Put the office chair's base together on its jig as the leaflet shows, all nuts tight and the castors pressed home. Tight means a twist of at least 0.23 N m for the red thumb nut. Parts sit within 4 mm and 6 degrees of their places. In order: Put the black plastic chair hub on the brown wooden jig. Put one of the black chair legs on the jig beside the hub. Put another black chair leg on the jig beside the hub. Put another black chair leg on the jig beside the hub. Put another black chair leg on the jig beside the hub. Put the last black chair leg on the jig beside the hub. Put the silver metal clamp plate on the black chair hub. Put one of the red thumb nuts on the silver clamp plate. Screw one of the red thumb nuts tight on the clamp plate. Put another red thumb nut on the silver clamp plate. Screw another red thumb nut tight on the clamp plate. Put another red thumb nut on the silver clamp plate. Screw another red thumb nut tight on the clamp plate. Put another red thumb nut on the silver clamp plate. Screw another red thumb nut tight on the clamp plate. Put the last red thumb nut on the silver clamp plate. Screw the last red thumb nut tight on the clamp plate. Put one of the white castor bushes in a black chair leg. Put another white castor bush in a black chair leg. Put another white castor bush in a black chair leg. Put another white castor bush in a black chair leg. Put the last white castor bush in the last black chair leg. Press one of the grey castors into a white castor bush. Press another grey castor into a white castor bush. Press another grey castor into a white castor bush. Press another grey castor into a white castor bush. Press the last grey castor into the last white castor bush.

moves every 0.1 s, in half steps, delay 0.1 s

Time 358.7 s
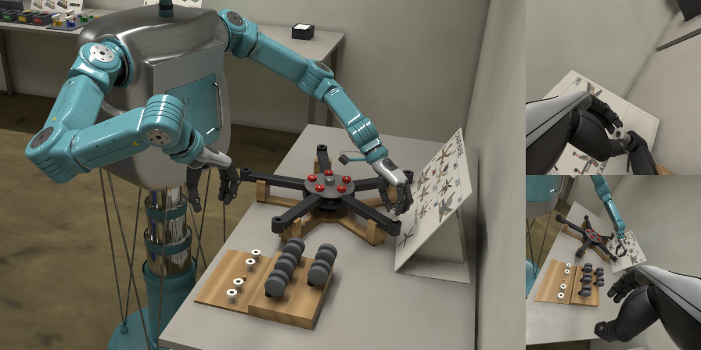C526 R478635503500600500577500564046t515516625i523577625m506577626e404616513 L592694600515598484435522573017t515470624i524438625m506438625e541633690

L500504500
L500504500
L500506500
L498506500t500491498m499505499
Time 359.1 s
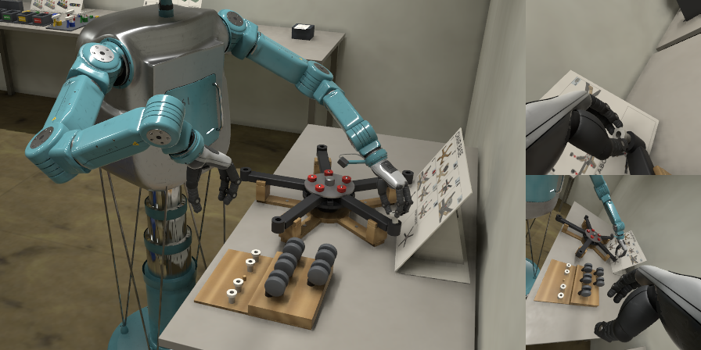C526 R478635503500600500577500564046t515516625i523577625m506577626e404616513 L592695600516597484435522572015t516469624i524440625m506439625e541634689

Lt499492498i500504499m500503500
L498506500m500503499
Li499505499
Lt501492497m500504498
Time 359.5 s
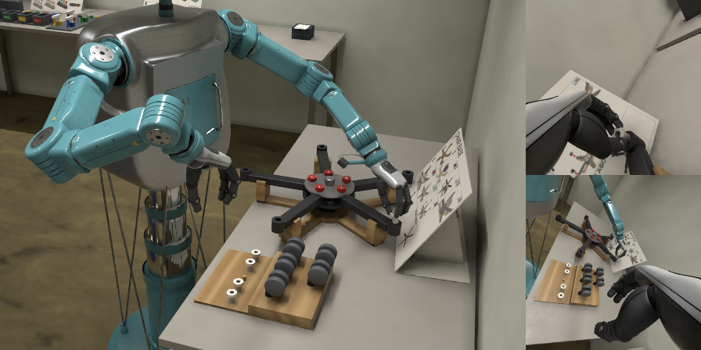C526 R478635503500600500577500564046t515516625i523577625m506577626e404616513 L592695600516597484435523572013t515468624i524440625m506440625e540634689

hold
hold
L498500500
L498494498
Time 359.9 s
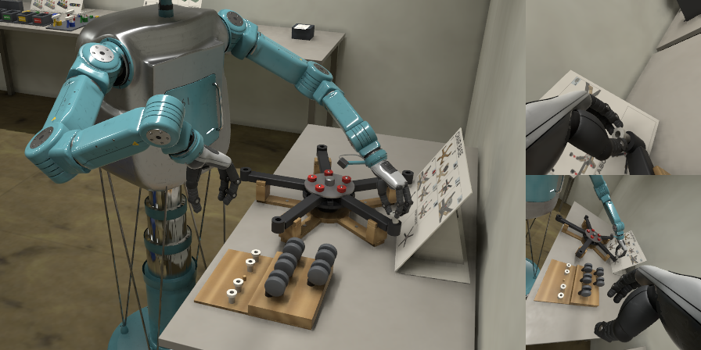C526 R478635503500600500577500564046t515516625i523577625m506577626e404616513 L592695600516597484435523572015t516469624i524439626m506439625e540634689

L498492498503498504500
L500490500503498506500t501493499i499505499m500504499
Li499505498
hold
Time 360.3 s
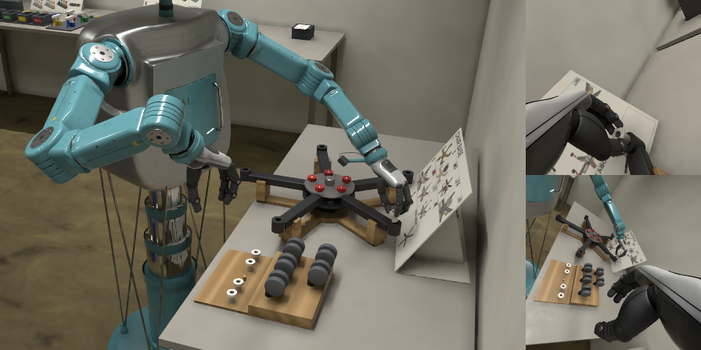C526 R478635503500600500577500564046t515516625i523577625m506577626e404616513 L592694600514598485434520572016t516470624i524439626m506439625e541633689

Lt501492498m500503499
L500500500
hold
hold
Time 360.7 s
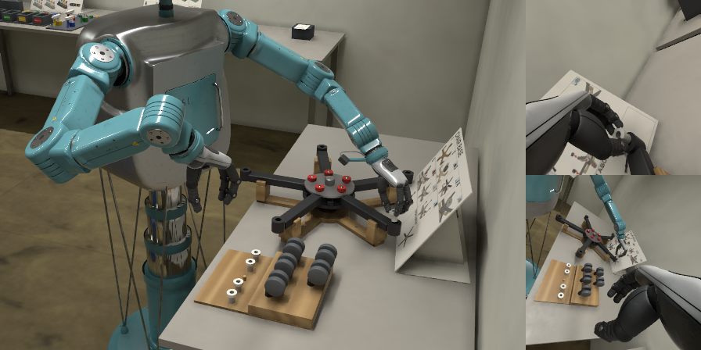C526 R478635503500600500577500564046t515516625i523577625m506577626e404616513 L592694600513598485434520572016t516471625i524439625m506439625e541633689

L502502500
L504504501502500498500
L502504502
L500504500
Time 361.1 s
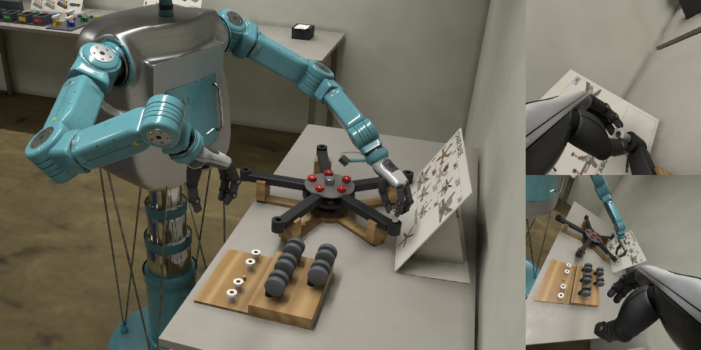C526 R478635503500600500577500564046t515516625i523577625m506577626e404616513 L593694600514598486434520572016t516470625i524439625m506439625e541633689

L500504500
L500504500
L500504500
L498504500
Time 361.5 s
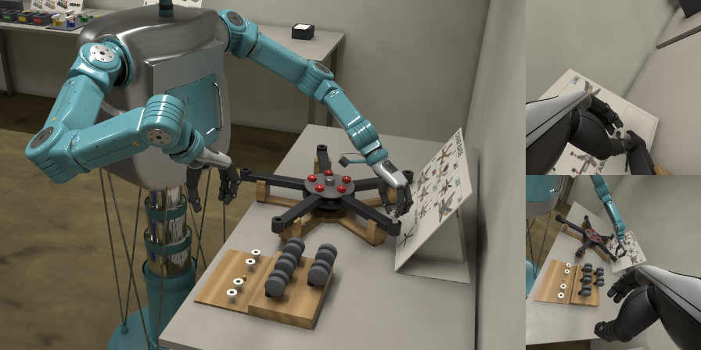C526 R478635503500600500577500564046t515516625i523577625m506577626e404616513 L593695600514598486434520572016t516470625i524439625m506439625e541634689

L498504502
L500504502
hold
Li499504499
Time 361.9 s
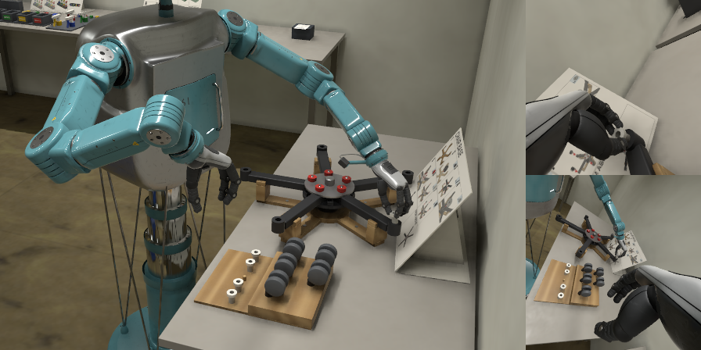C526 R478635503500600500577500564046t515516625i523577625m506577626e404616513 L593696600515598486434520572015t516469624i524440625m506439625e541634689

hold
hold
L502502498505500505500
L503502495508500509500
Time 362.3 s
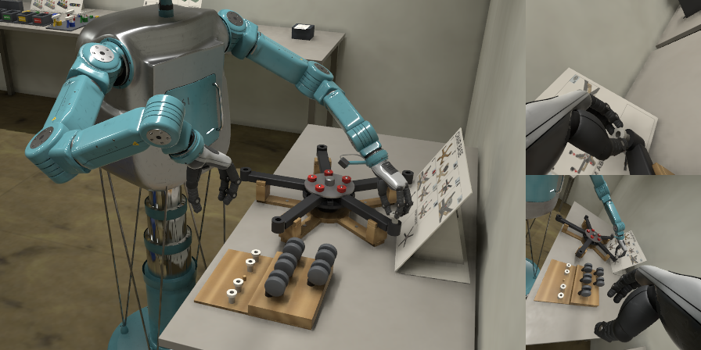C526 R478635503500600500577500564046t515516625i523577625m506577626e404616513 L592696600514598486434520572016t516470624i524439626m506439625e541634689

L505504495510500510500
L506504497510500512500e511480471
L505506495510500512500
L503508495510500510500
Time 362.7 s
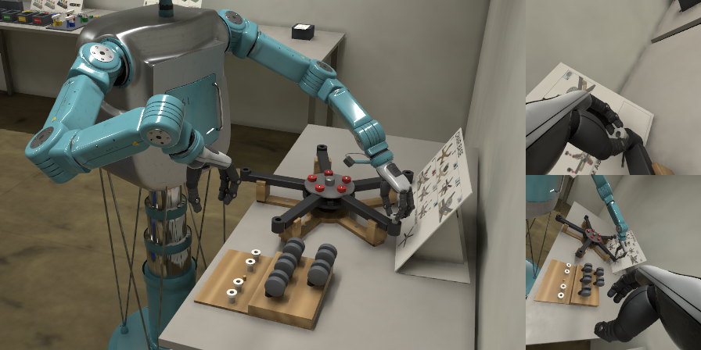C526 R478635503500600500577500564046t515516625i523577625m506577626e404616513 L593697600506600493433509574016t516470624i524439626m506439625e542631684

L504510497510500508500
L506510497507500507500
L504508497505500505500
L500506500t499496499i500502499
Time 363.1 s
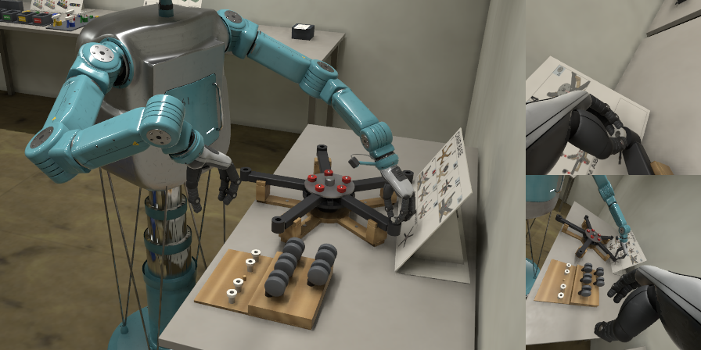C526 R478635503500600500577500564046t515516625i523577625m506577626e404616513 L594699599500600500433500574011t517467624i524441625m506440625e543629678

L500504500t500499500i500501500m500501500
Lt500501500i500499500m500499500
Lt500501500i500499500m500498500
Lt500502500i500497500m500497500
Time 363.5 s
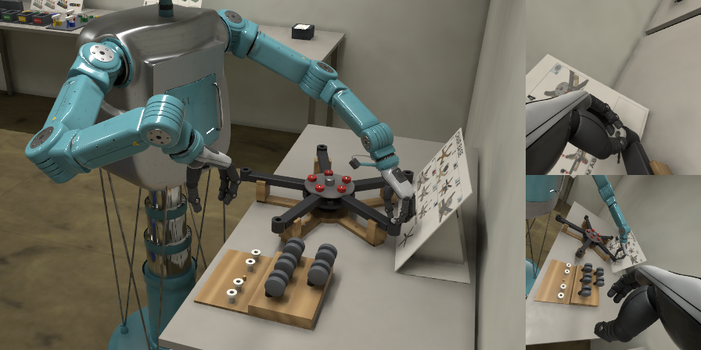C526 R478635503500600500577500564046t515516625i523577625m506577626e404616513 L594700599499600500433499574013t516468624i524440625m506440625e543629676

Lt500503500i500497500m500497500
Lt500506500i500492500m500493500
Lt500509500i500490500m500491500
Lt499507500
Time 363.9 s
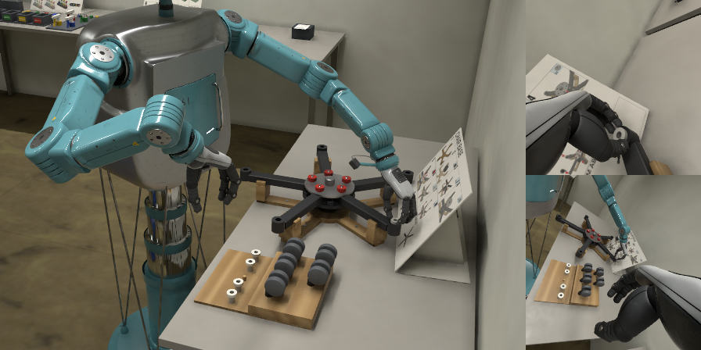C526 R478635503500600500577500564046t515516625i523577625m506577626e404616513 L594700599500600500433500574024t516473624i524434625m506434625e543630676

Lm500496500
hold
hold
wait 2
L483480495
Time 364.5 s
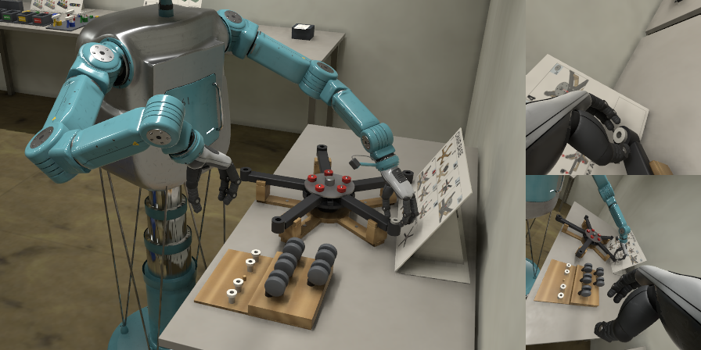C526 R478635503500600500577500564046t515516625i523577625m506577626e404616513 L594700599500600500433500574035t515479624i524428625m506428625e543630677

L461460489
L433458480
L407470473
L386480469e498508511
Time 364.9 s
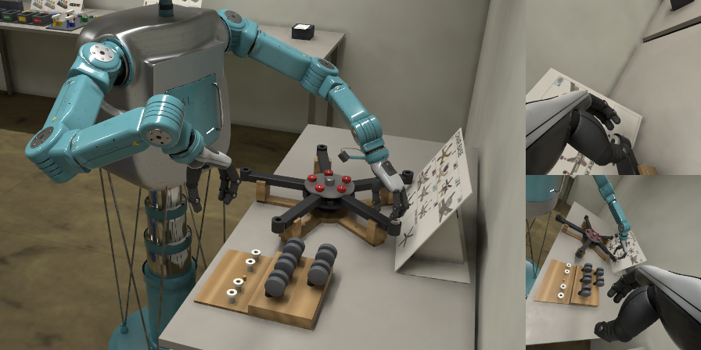C526 R478635503500600500577500564046t515516625i523577625m506577626e404615513 L583693596500600500433500574035t515479624i524428625m506428625e544628681

L374486467e494512499
L367492466500500500500e490520488
L367496466
L367502466
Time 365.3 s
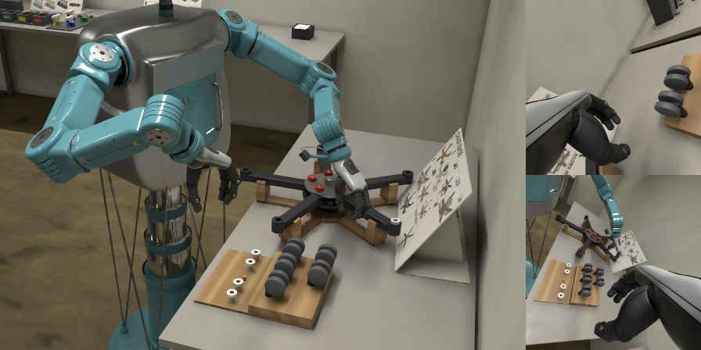C526 R478635503500600500577500564046t515516625i523577625m506577626e404615513 L557690589500600500432500574035t515479624i524428625m506428625e542631681

L369504464
L370510462
L372512459e463532434
L372518459e454532429
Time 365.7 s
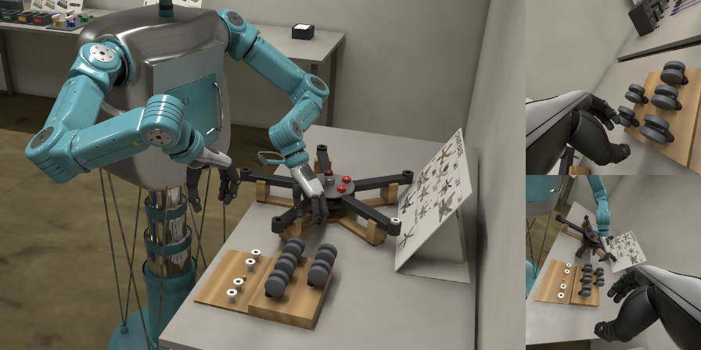C526 R478635503500600500577500564046t515516625i523577625m506577626e404616513 L533691583500600500432500574035t515479624i524428625m506428625e536639672

L374526461e444536431
L388532467e442536440
L407536473e446530451
L435546482
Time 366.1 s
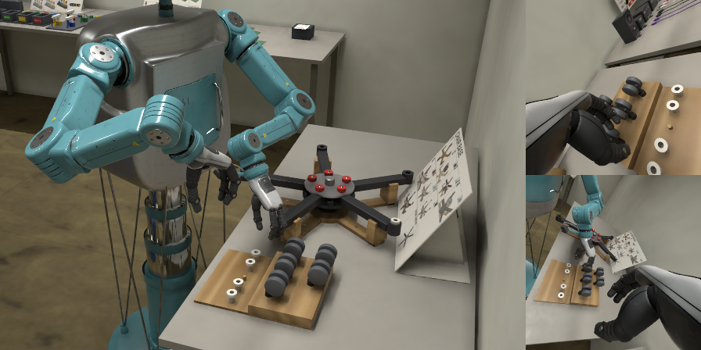C526 R478635503500600500577500564046t515516625i523577625m506577626e404616513 L504697574500600500432500574035t515479624i524428625m506428625e525646658

L461552487
L483536495
hold
hold
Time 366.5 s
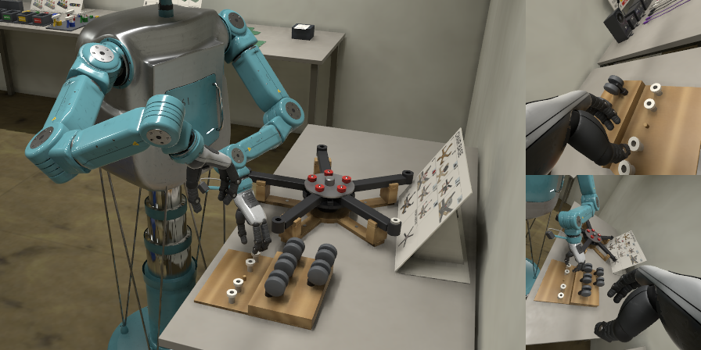C526 R478635503500600500577500564046t515516625i523577625m506577626e404616513 L497705572500600500432500574035t515479624i524428625m506428625e518651653

L500500500
L500504500
L498520500
L496538503500502500500
L496548503
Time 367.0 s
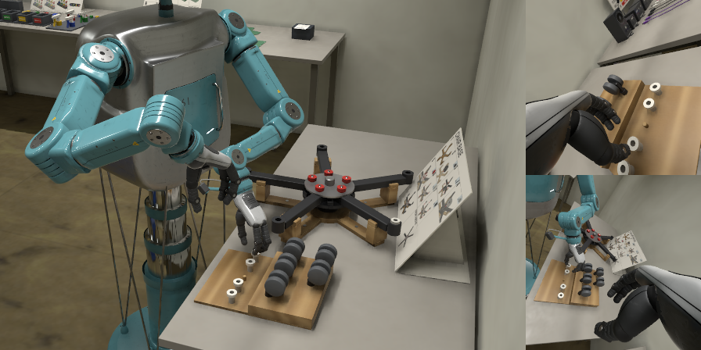C526 R478635503500600500577500564046t515516625i523577625m506577626e404616513 L497707572500600500432500574035t515479624i524428625m506428625e517651654

L499548504
L499540504e492506502
L498530502
L500516500
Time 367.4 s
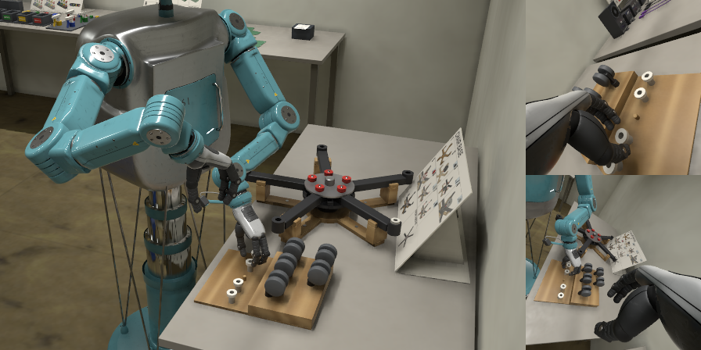C526 R478635503500600500577500564046t515516625i523577625m506577626e404616513 L496716573500600500433500574035t515479624i524428625m506428625e514654655

hold
hold
Lt500497500i500502500m500502500
Lt500495500i500504500m500505500
Li500504500
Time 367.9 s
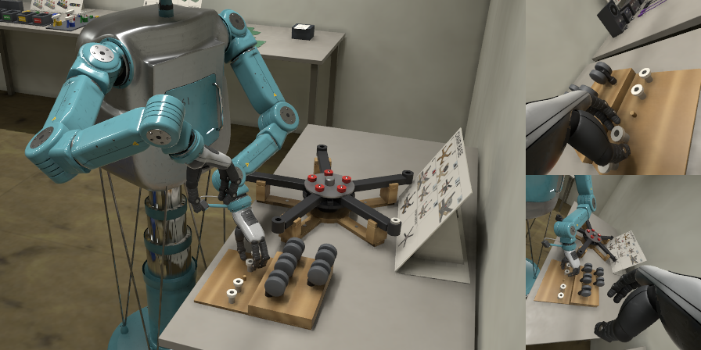C526 R478635503500600500577500564046t515516625i523577625m506577626e404616513 L496719573500600500433500574035t515478624i524429625m506428625e514654655

Lt500496500i500504500m500505500
Lt500497500i500504500m500505500
Lt500497500i500504500m500505500
Lt500497500i500504500m500505500
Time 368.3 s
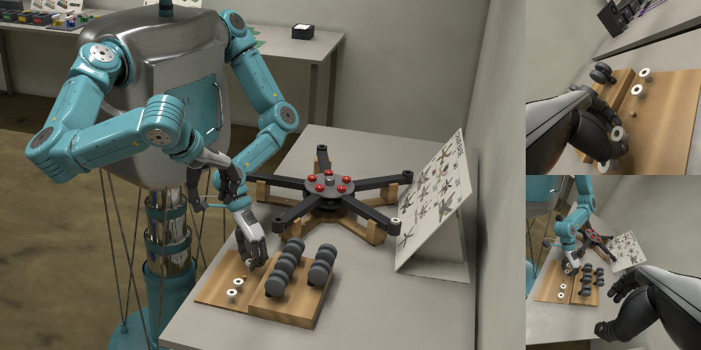C526 R478635503500600500577500564046t515516625i523577625m506577626e404616513 L496718573500600500433500574023t515473624i524434625m506435625e514654655

Lt500496500i500504500m501500500
L500502500t500501500i500504500
Lt500499500i499500500m500502499
Lt500495499i499501500m499505499
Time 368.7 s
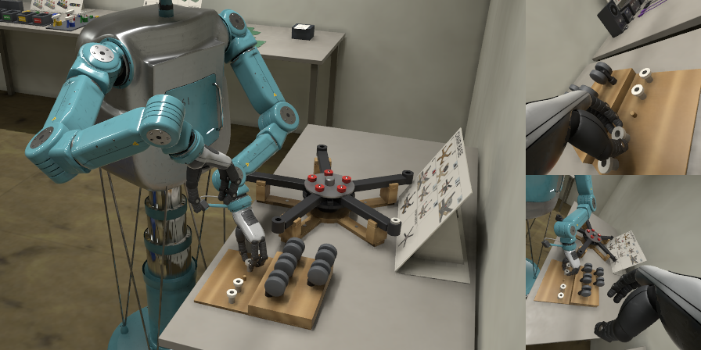C526 R478635503500600500577500564046t515516625i523577625m506577626e404616513 L496718573500600500433500574020t516471625i524437625m507436626e514654655

hold
Lt500494499i500502499m500504499
Li500503499
L500500500t500494498
L500486502
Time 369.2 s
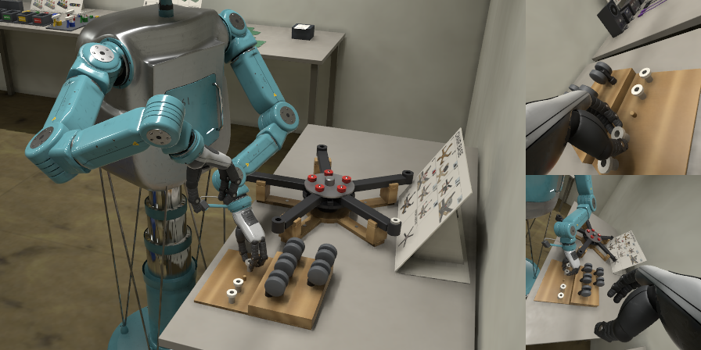C526 R478635503500600500577500564046t515516625i523577625m506577626e404616513 L496719573500600500433500574018t516470624i524438625m506437626e514654655

L503458504m500504498
L512436512
L530424529498500498500
L554426547497500496500t500492498m500505498e562470547
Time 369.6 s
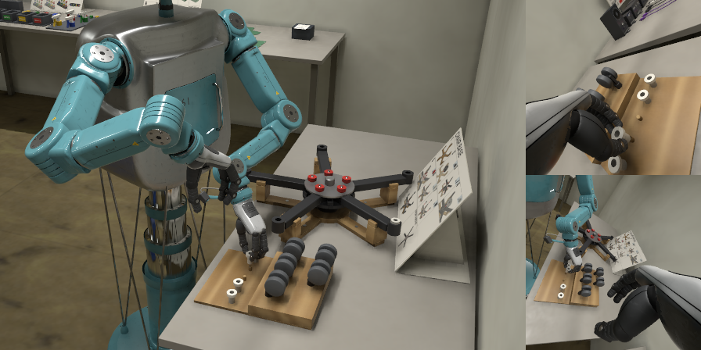C526 R478635503500600500577500564046t515516625i523577625m506577626e404616513 L497711574500600500433500574018t516471624i524438625m506438625e517653656

L574434565i499503499e570462568
L590444576500500498500e570460588
L599452583497500496500e563456604
L600462585497500496500e552452610
